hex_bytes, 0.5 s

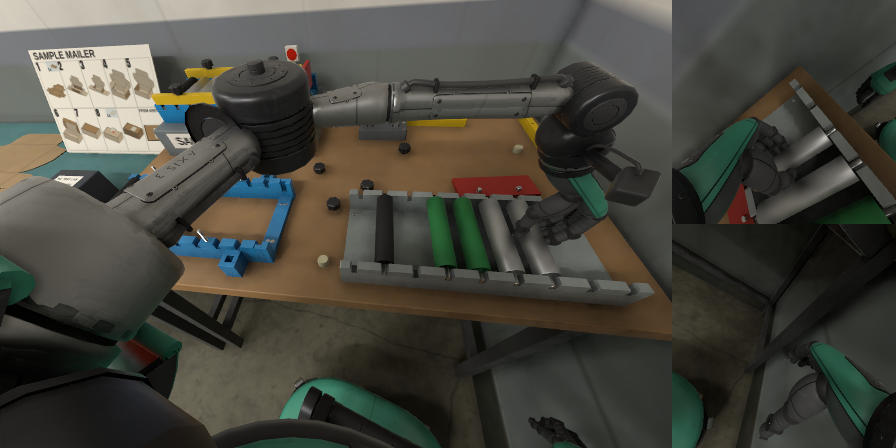R 325 639 -63, 0 100 0, 40 0 92, 96, tips 15 -12 123, 21 106 124, 4 106 125, -13 107 122, -28 104 102. L 300 346 236, -24 97 3, -96 -24 13, 25, tips 15 -28 124, 20 -69 125, 4 -69 126, -13 -70 121, -28 -65 110. Base. Head 24 42. Camera 1242, -6 78 63, 100 7 0

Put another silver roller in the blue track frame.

80080080080080080000080080080080080080080080080080080080080080080080C8875FF800800800E40800800800800800800800800800800800800800800800800800800800800
